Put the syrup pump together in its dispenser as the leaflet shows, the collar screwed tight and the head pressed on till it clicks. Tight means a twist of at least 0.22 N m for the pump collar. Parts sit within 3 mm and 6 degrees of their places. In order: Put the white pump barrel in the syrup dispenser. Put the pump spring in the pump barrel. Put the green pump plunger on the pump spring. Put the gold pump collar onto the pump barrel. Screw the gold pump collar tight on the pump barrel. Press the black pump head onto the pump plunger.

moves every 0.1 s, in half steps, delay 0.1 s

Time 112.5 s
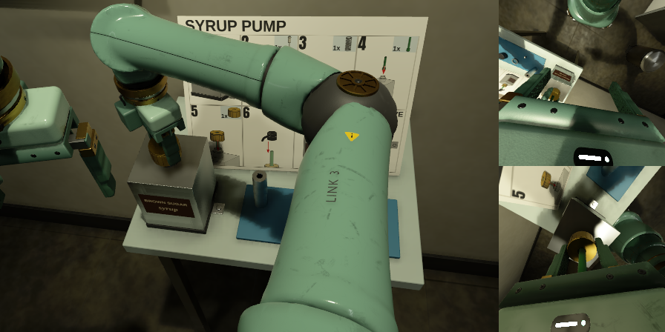C553 R457632359499600500554500416049e519577322 L441592312500600500400500490110e369530304

R499500499500530500500
R500502500500526500500
R500502500500522500500
R500502500500514500500
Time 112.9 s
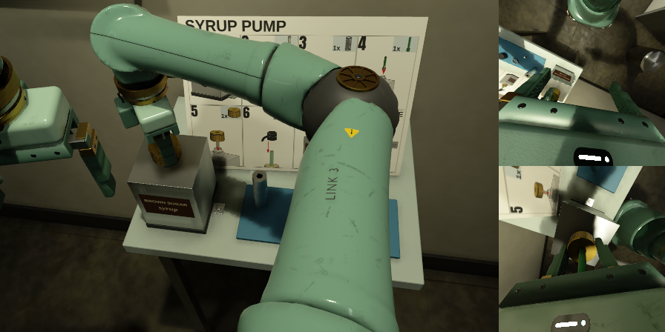C553 R457632359499600500537500407049e519576322 L441592312500600500400500490110e369530304

hold
hold
R500502500500510500500
R500502500500518500500
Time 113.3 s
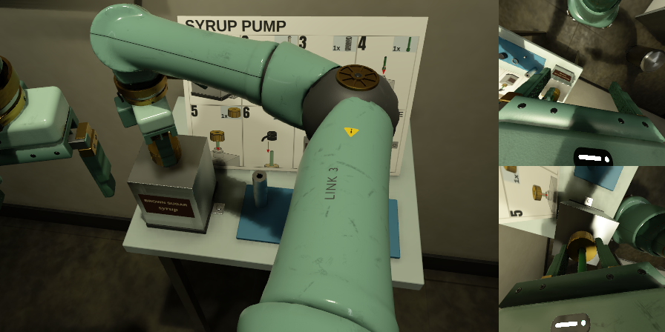C553 R456632359499600500531500405049e519576322 L441592312500600500400500490110e369530304

R500500500500524500500
R500500500500526500500
R500500500500526500500
R500500500500520500500
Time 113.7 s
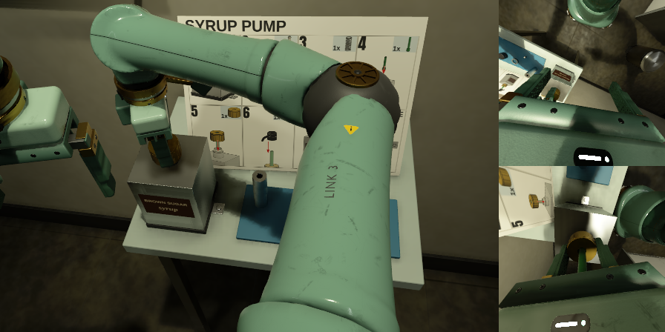C553 R456633359499600500516500401048e519575322 L441592312500600500400500490110e369530304

R500500500500512500504
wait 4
R500498500500502500500
R500498500500504500500
R500498500500506500500
